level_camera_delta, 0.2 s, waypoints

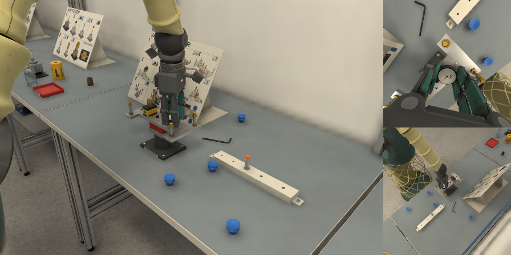R -57 440 862, -1 100 0, -32 0 -95, 37. Camera 576, 0 48 87, 100 1 0

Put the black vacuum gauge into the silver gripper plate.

R500501500499554499490
